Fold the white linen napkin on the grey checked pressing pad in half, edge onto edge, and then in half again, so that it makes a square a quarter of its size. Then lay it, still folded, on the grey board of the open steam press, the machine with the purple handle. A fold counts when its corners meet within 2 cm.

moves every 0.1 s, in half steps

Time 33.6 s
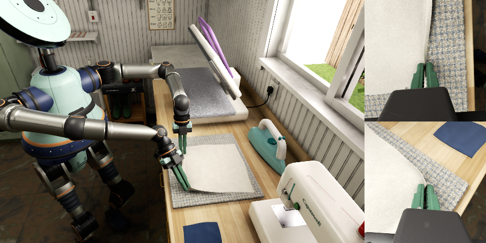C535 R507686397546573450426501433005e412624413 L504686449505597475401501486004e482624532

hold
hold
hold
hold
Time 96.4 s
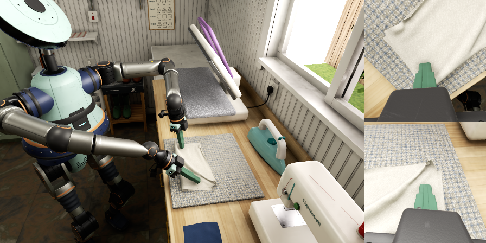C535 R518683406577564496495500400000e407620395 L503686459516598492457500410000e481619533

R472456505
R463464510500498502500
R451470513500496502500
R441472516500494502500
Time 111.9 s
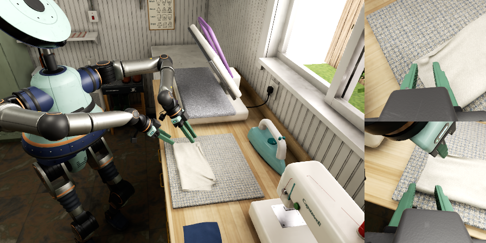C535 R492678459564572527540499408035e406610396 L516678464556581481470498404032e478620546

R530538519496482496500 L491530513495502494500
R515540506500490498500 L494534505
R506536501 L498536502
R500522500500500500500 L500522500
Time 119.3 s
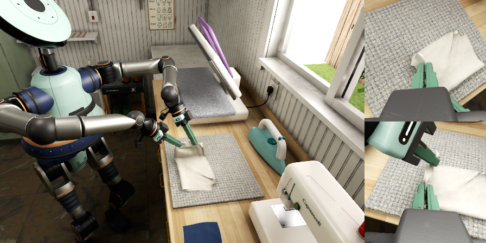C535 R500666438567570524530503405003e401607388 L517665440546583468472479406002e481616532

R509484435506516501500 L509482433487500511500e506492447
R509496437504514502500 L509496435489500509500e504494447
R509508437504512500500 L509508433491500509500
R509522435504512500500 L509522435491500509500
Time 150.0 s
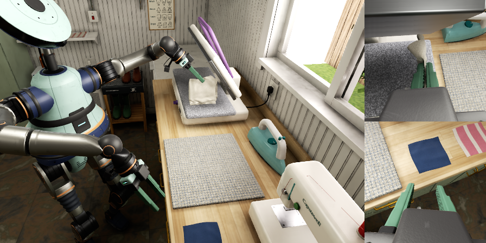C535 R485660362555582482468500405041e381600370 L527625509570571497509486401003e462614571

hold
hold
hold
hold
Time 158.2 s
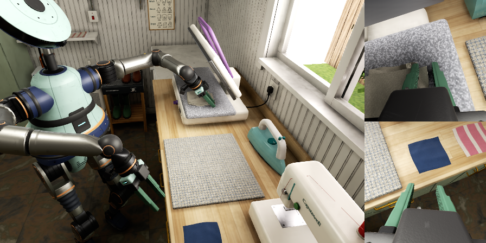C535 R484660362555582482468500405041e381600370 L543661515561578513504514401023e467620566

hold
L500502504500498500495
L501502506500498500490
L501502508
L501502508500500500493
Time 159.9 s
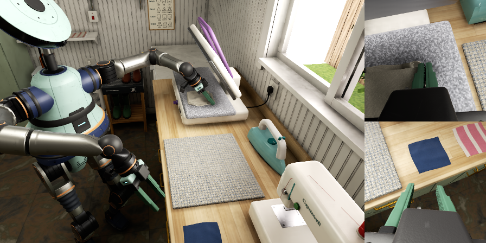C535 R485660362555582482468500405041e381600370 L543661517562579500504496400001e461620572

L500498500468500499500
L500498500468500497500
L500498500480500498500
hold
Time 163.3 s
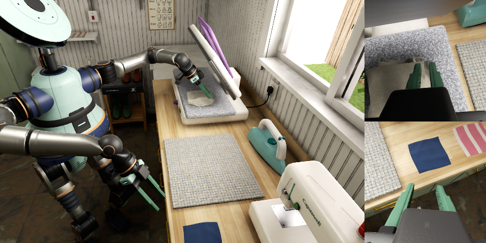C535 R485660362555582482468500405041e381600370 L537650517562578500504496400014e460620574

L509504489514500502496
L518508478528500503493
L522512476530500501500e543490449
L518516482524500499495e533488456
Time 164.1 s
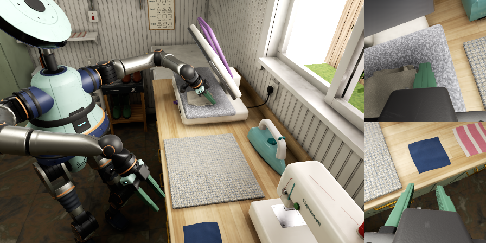C535 R485660362555582482468500405041e381600370 L543657511561577519504521402000e470618561

L505524506
L501508508
L499500512
L497500512
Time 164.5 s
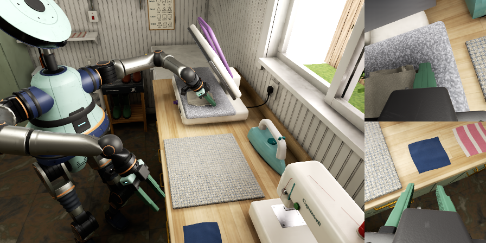C535 R485660362555582482468500405041e381600370 L544660513561577519504521402000e470619562

L498500514
L498500514
L498504514
L498508514
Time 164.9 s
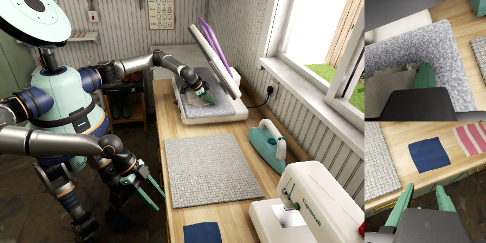C535 R485660362555582482468500405041e381600370 L543660516561577519504521402000e468619564

hold
L500502502
hold
hold
L500502500
hold
L500500500
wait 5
L500498502
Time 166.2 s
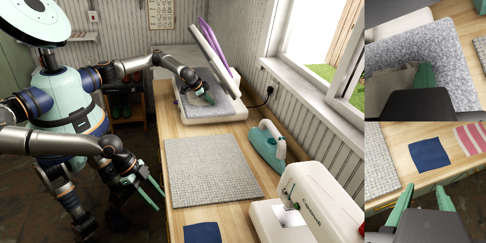C535 R485660362555582482468500405041e381600370 L543661517561577519504521402000e467620565

hold
L500500500
hold
L500496500
L500488500
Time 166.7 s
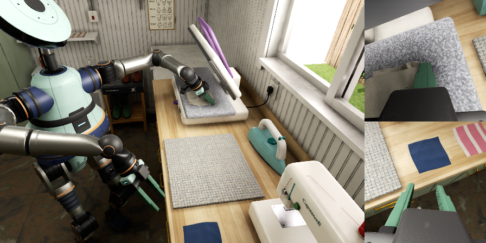C535 R485660362555582482468500405041e381600370 L543661517561577519504521402000e467619565

L496478498
L490472497504500500500
L483464492508500501500
L474458485510500501500
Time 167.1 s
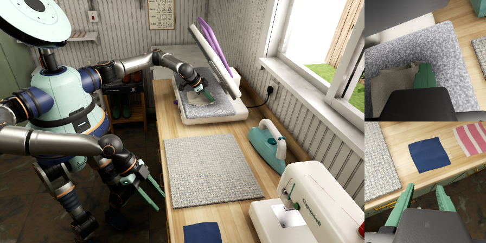C535 R485660362555582482468500405041e381600370 L541655517561577521504523403000e468618564

L474466485510500501500
L487484493
hold
L500500502
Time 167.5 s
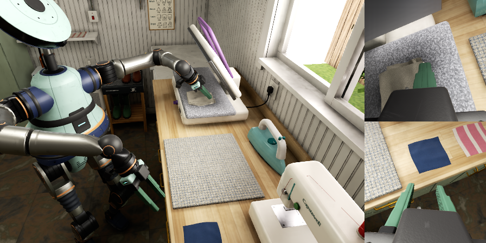C535 R485660362555582482468500405041e381600370 L538651515561576524504528404000e469617562

hold
L485494512494504499512
L463482534482512500500
L445472552476518501521
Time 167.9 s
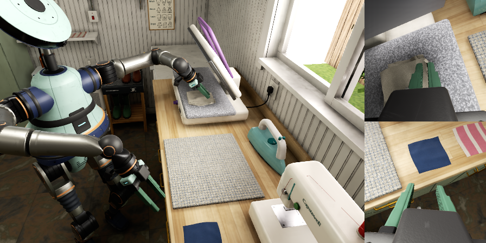C535 R485660362555582482468500405041e381600370 L534649518561577518500522402012e464618569

L440470557478520500500
L442472557480518502509
L444476558484516504500
L444476562488516503505e414534545
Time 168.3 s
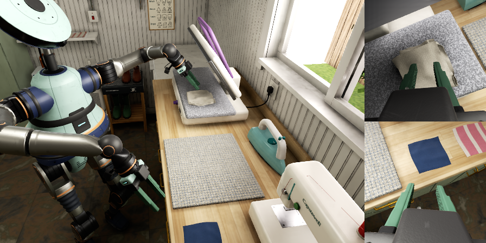C535 R485660362555582482468500405041e381600370 L522643531562579498487508401030e445622585

L445478566488516503500e417538535
L447480566490516503505e422538526
L449482570494514501500e424534520
L462486554496510500500e445528512
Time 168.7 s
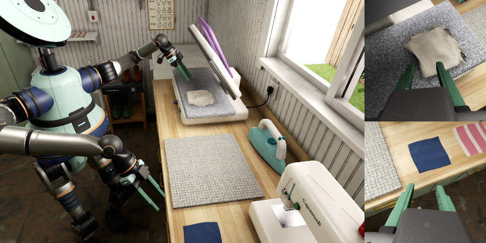C535 R485660362555582482468500405041e381600370 L510638545560579485475501403040e427631591

L481494528
L497500506500502502500
hold
hold
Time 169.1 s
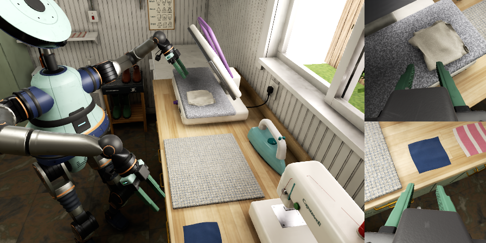C535 R485660362555582482468500405041e381600370 L508638549559579483473500404040e424632592

L488490505500500500516
L477482511500500500532
L473478513
L475480513
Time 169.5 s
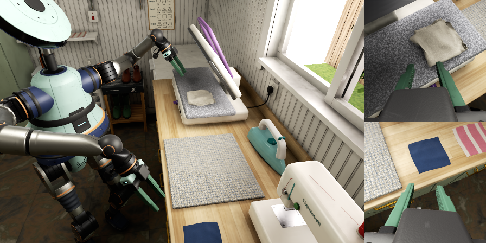C535 R485660362555582482468500405041e381600370 L504635551559579483473500404040e423633592

L485488508
hold
hold
hold
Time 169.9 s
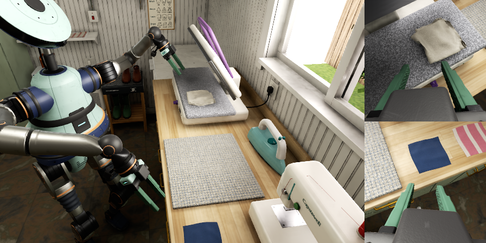C535 R485660362555582482468500405041e381600370 L502633552559579483473500404063e422633592

hold
hold
hold
hold
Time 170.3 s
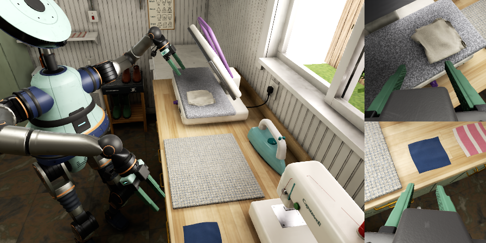C535 R485660362555582482468500405041e381600370 L502633552559579483473500404072e422633592

hold
hold
hold
hold
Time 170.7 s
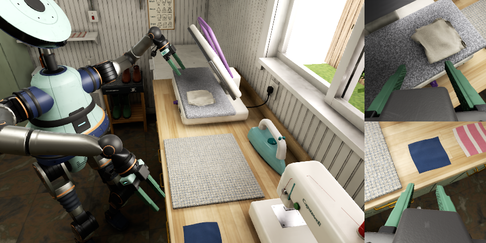C535 R485660362555582482468500405041e381600370 L502633552559579483473500404072e422633592

done
